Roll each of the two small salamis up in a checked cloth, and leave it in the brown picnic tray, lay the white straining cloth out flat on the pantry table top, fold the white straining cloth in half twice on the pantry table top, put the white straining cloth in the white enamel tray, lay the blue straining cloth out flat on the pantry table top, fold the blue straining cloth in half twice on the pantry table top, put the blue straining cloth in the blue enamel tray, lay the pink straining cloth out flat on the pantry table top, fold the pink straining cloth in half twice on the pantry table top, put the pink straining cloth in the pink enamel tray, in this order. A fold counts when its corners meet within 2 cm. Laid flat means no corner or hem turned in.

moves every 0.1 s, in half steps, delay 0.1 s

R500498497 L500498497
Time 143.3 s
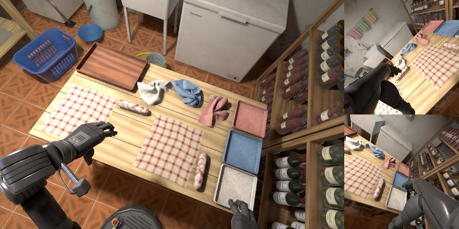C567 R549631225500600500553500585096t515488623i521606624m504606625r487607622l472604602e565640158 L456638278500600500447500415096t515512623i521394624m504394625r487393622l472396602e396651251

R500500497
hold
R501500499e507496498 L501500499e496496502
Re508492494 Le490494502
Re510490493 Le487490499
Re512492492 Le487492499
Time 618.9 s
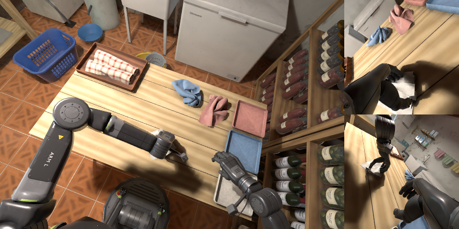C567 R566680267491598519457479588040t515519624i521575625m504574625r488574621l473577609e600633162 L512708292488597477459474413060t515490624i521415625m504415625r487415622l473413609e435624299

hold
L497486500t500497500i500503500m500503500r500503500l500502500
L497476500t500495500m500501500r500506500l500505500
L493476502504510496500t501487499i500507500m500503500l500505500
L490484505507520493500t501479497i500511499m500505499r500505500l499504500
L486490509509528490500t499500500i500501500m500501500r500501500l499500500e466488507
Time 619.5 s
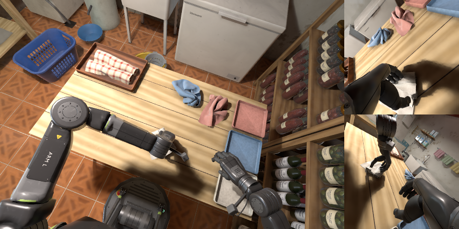C567 R566680267491598519457479588040t515519624i521575625m504574625r488574621l473577609e600633162 L512705292488597478456475413052t515485624i521419625m504417625r487420622l473418609e434623299

L483494509511532488500t499509501m500501500r500498500l500498500e463492507
L483498509511532488500e462496506
L485498508511532488500l500499500
L483498509511532488500
L482500508511532488500
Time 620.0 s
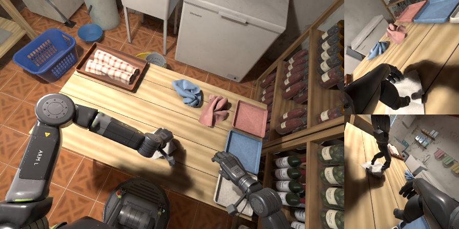C567 R566680267491598519457479588040t515519624i521575625m504574625r488574621l473577609e600634162 L509704295494599490433488427051t515486624i521420625m504419625r487419622l473417609e424621301

L483498509511532488500
L485498508511532488500
L483500509512532490500
L485504508511530488500e466506499
L489520506508520491500
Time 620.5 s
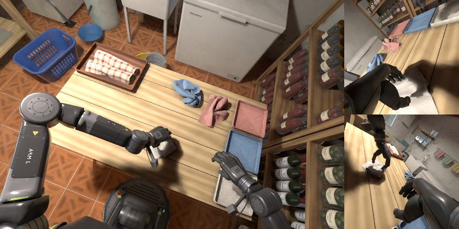C567 R566680267491598519457479588040t515519624i521575625m504574625r488574621l473577609e600634162 L506704297502600501414502448052t515487625i521420625m504419625r487419622l472417609e413623301

L494534503
L497534500
L497522500
L497510500
hold
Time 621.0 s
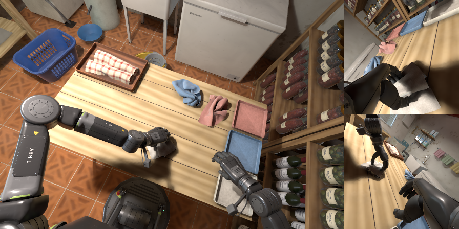C567 R566680267491598519457479588040t515519624i521575625m504574625r488574621l473577609e600634162 L505710298506600504410507456052t515487625i521420625m504419625r487419622l472417609e410629302

hold
hold
L500502497500494500500
L501502496501488499500
L504500493500480497500t501500500
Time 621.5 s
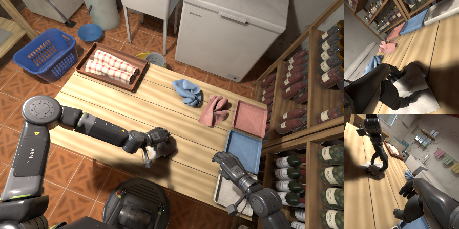C567 R566680267491598519457479588040t515519624i521575625m504574625r488574621l473577609e600634162 L505710298506600504411507454052t514487624i521420625m504419625r487419622l472417609e410629302

L505500491499474499500
L508502491500472500500
L508502491500472500500t502499500
L507502490501472499500t503499500e530514500
L505502491501472499500
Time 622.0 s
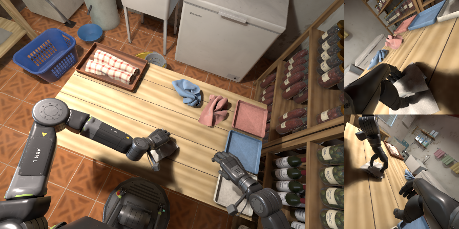C567 R566680267491598519457479588040t515519624i521575625m504574625r488574621l473577609e600634162 L507710297505600505424507436052t514487624i521420625m504419625r487419622l472417609e414634302

L505502491500472500500
L507502493500470500500
L507502493500470500500
L507502493500472500500
L505502491500472500500
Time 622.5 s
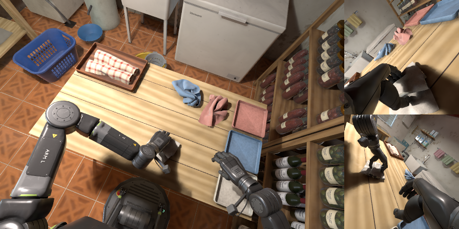C567 R566680267491598519457479588040t515519624i521575625m504574625r488574621l473577609e600634162 L509710295504600506442507419051t515486624i521420625m504419625r487419622l472417609e422638302

L505502491501472499500t502501500
L507502493501472499500e538510494
L507502493500472500500
L504502496501478501500t502501501
L501502496501484501500
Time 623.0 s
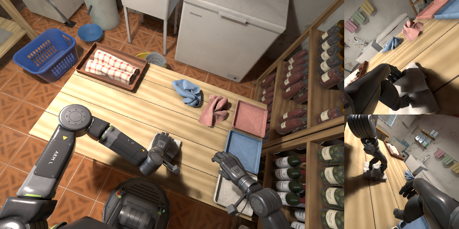C567 R566680267491598519457479588040t515519624i521575625m504574625r488574621l473577609e600634162 L511710294502600507462508408051t515486624i521420625m504419625r487419622l472417609e431641300

L500502497
hold
Lt503501500
hold
Lt503502500
hold
B499500500
B497500500
B495500500
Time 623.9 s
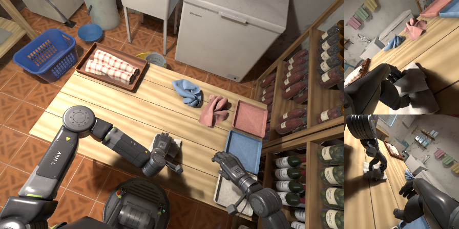C567 R566680267491598519457479588040t515519624i521575625m504574625r488574621l473577609e600634162 L511710293502600508467508406052t515487624i521420625m504419625r487419622l472417609e433641299

B494500500
Lt501502500 B494500500
Lt500503500 B492500500
B491500500
B491500500
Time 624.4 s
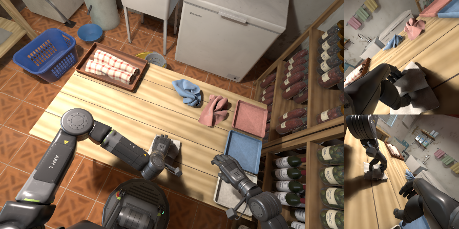C567 R565680264491598519457479588040t515519624i521575625m504574625r488574621l473577609e599634159 L510710290502600508467508406050t517485624i521420625m504419625r487419622l472417609e432642296

Lt499504500 B490500500
Lt498504500 B489500500
Lt498504501 B489500500
Lt498504501 B490500500
Lt499504501 B490500500
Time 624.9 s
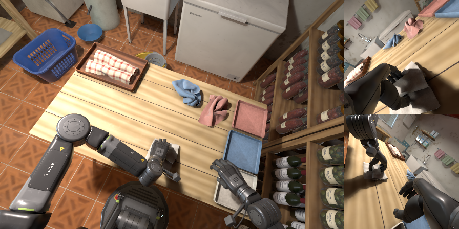C567 R563680259491598519457479588040t515519624i521575625m504574625r488574621l473577609e597634154 L508710285502600508467508406051t516486624i521420625m504419625r487419622l472417609e430642291

B490500500
B490500500
B491500500
B493500500
B494500500
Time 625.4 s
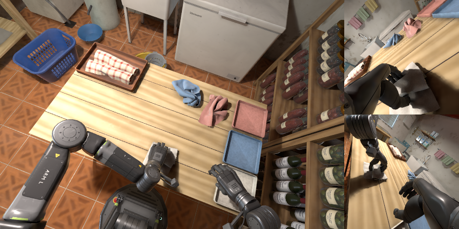C567 R561680254491598519457479588040t515519624i521575625m504574625r488574621l473577609e595634149 L506710280502600508467508406052t515487625i521420625m504419625r487419622l472417609e428641287

Lt500504499 B495500500
B496500500
hold
Lt500503500 B499500500
Lt500502500 B499500500
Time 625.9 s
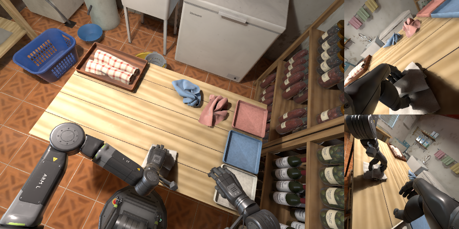C567 R560680252491598519457479588040t515519624i521575625m504574625r488574621l473577609e594634147 L505710278502600508467508406053t515488624i521420625m504419625r487419622l472417609e428642284

B498500500
Lt500501500 B496500500
B495500500
Lt501502501 B494500500
Lt501502501 B493500500
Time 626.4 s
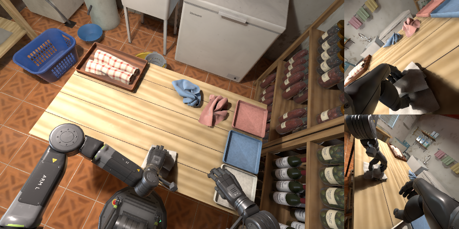C567 R560680251491598519457479588040t515519624i521575625m504574625r488574621l473577609e594634146 L505710277502600508467508406052t515487624i521420625m504419625r487419622l472417609e427642283

Lt501502501 B492500501
B491500500
B490500500
B490500500
Lt500504500 B490500500
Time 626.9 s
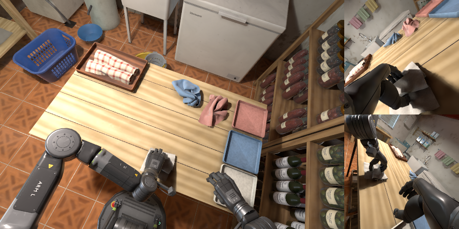C567 R558680246491598519457479588040t515519624i521575625m504574625r488574621l473577609e592634142 L504710273502600508467508406050t515485625i521420625m504419625r487419622l472417609e425641279

Lt500504500 B489500500
B489500500
Lt500505500 B490500500
B490500500
B491500500
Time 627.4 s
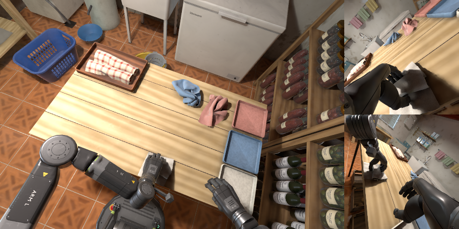C567 R557680242491598519457479588040t515519624i521575625m504574625r488574621l473577609e590634136 L502710268502600508467508406051t515486624i521420625m504419625r487419622l472417609e423642274

B492500500
B493500500
B494500500
B495500500
Lt500503500
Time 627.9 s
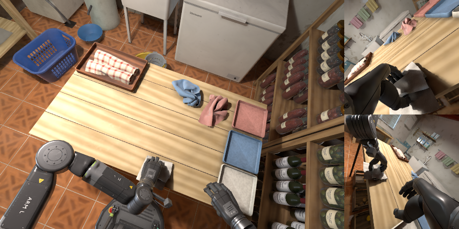C567 R555680237491598519457479588040t515519624i521575625m504574625r488574621l473577609e589634133 L500710264502600508467508406052t515487624i521420625m504419625r487419622l472417609e422642270

B498500500
hold
B498500500
B498500500
hold
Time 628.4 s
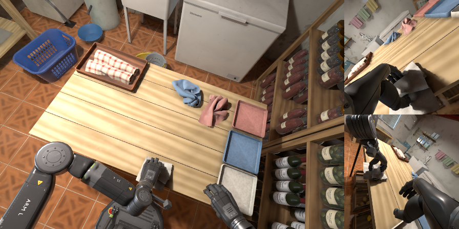C567 R555680236491598519457479588040t515519624i521575625m504574625r488574621l473577609e588634131 L500710263502600508467508406052t515487624i521420625m504419625r487419622l472417609e422642269

hold
Lt500502500
Lt500502501
hold
hold
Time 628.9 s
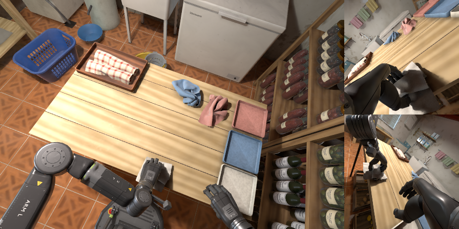C567 R554680236491598519457479588040t515519624i521575625m504574625r488574621l473577609e588634131 L499710262502600508467508406053t515488624i521420625m504419625r487419622l472417609e421642268

hold
R489510512504502501500t500502500l500499500 L497480500500500500500
R480524525510504504500t500501500i500499500m500499500 L497460500t500502500
R469538534514506508500 L493440505501502499500t500500499
R463540534517508508500i500499500 L485440505501504499500t500498499
R457534520519508506500 L472452510501508499500e463466507
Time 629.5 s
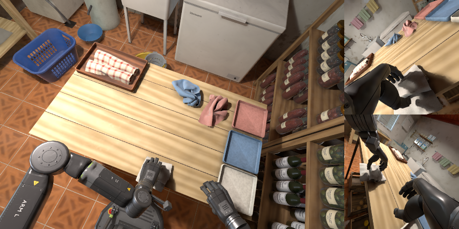C567 R551684240488596525460472587039t515520624i521574625m504574625r488574621l473576609e589635134 L499704262502600508466508406054t515489625i521420625m504419625r487419622l472417609e420638269

R455522505520508505500 L461472513500510500500e452472508
R455514496520508505500 L454482515500512500500e442478507
R454514493517506505500 L454486515501512499500
R456512495516506504500 L458484516501512499500
R459514495516506504500e494540495 L460486517500512500500
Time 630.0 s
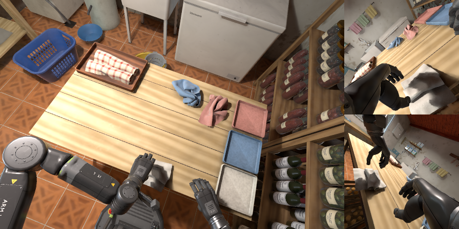C567 R541690243486590541467457584038t515520624i521573625m504573625r488574621l473576609e589639135 L490696266504600508458509410052t515487624i521420625m504419625r487419622l472417609e407632271

R460512496517506505500 L460484517503512500500
R455516496519508506500 L454484517503514500500
R447518495521508506500 L447482519501516499500
R442522495523510508500 L440480524501516499500e410482482
R433526493526510507500 L430476528501518499500e401476471
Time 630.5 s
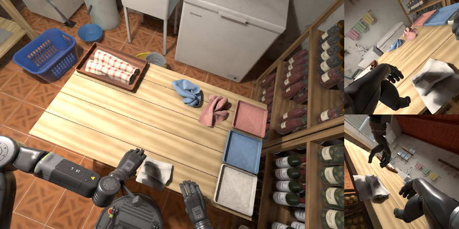C567 R530694243484582555475443578038t515520624i521573625m504573625r488574621l473576609e587652134 L479692270505599509448511415052t515487624i521420625m504419625r487419622l472417609e390629269

R430528493529512507500 L426476530501520499500
R428530493530512509500e421632471 L425474531501522499500
R428530493530514509500e401630463 L423474530501522499500
R433528493528516505500 L426476530501522499500
R439528493528518505500 L429480533503520497500
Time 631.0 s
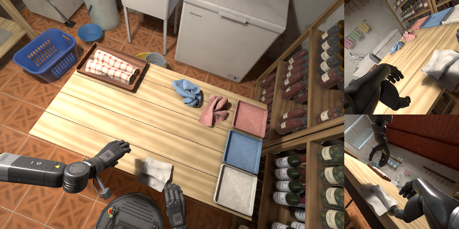C567 R512701242485565575487424563038t515520624i521573625m504573625r488574621l473576609e570682128 L461686278508599510434512426052t515487624i521420625m504419625r487419622l472417609e363625260

R446528494527522500500e370584461 L432484535503522497500
R452526493525526499500e399558483 L436488537501522499500
R453524495525528499500e419544502 L438492541500522500500
R456524495525530499500e424538512 L439492542501522499500
R457524496525530499500 L439492542501522499500
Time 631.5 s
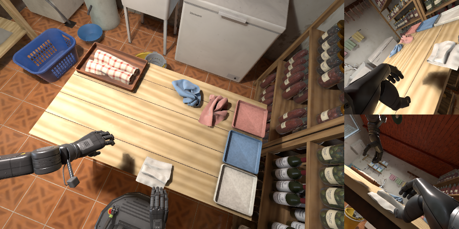C567 R499707240502545589500411545038t515520624i521573625m504573625r488574621l473576609e541702120 L444683286512599509421515440052t515487624i521420625m504419625r487419622l472417609e345625245

R459520497523530499500 L448494536501520499500
R468520503518530498500 L466496525501514499500
R476520508513532498500 L481496515
R488514510507526498500 L493498507501504501500
R493508507504518498500 L499500504
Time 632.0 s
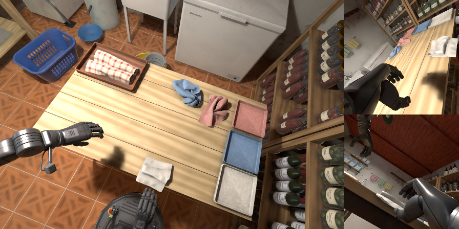C567 R490712240527528592508404526038t515520624i521573625m504573625r488574621l473576609e522710126 L432681294515598509414517452052t515487624i521420625m504419625r487419622l472417609e339627239

hold
hold
R504500501
hold
hold
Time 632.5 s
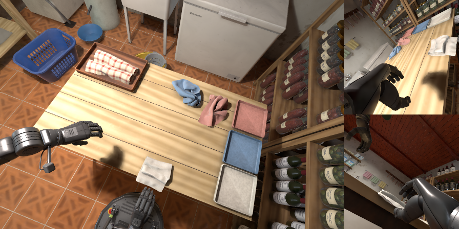C567 R489713241535526590510403524038t515520624i521573625m504573625r488574621l473576609e516711128 L432681295514599509413517453052t515487624i521420625m504419625r487419622l472417609e339627239

R501500501
L504498501
R504502501 L507500501
L509500502
R507500501
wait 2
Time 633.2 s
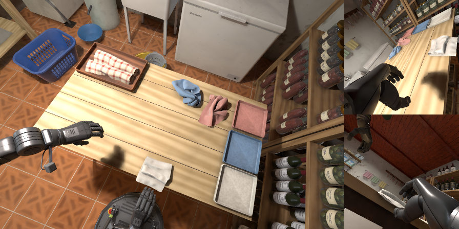C567 R490713241535526590510403524038t515520624i521573625m504573625r488574621l473576609e517711128 L433682295514599509413517453052t515487624i521420625m504419625r487419622l472417609e340627239

hold
R502502507500502500500
R502506513500504500500
R506508520500506500500
R508508524
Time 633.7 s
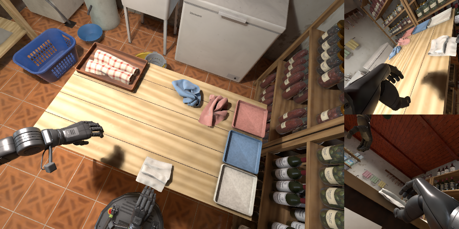C567 R490714243536526590510403524038t515520624i521573625m504573625r488574621l473576609e516712130 L432682295514599509413517453052t515487624i521420625m504419625r487419622l472417609e340627239

R510506528
R511504526 L503498500
R509502519
R506500514
R505500507
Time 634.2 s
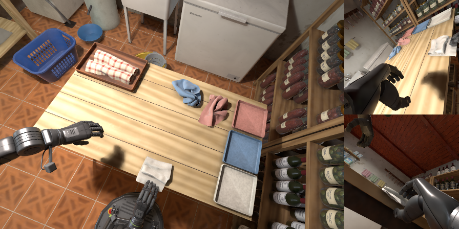C567 R492715249537526589510403524038t515520624i521573625m504573625r488574621l473576609e515713135 L432681295514599509413517453052t515487624i521420625m504419625r487419622l472417609e340627239

hold
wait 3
Rt500503500i500498500m500497500r500498500l500497500
Rt500505500i500495500m500495500r500495500l500495500
Rt500505500m500495500l500495500
Rt500505500i500495500m500495500r500495500l500495500
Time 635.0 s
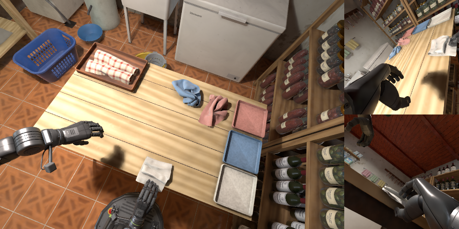C567 R492715249537526589510403524034t515523624i521572625m504571625r488572621l473573609e515713135 L432681295514599509413517453052t515487624i521420625m504419625r487419622l472417609e340627239

Rt500504500i500495500m500495500r500495500l500495500
Rt500504500i500495500m500495500r500495500l500495500
Rt500504500i500495500m500495500r500495500l500495500
Rt500504500i500495500m500495500r500495500l500495500
Rt500504500i500495500m500495500r500495500l500495500
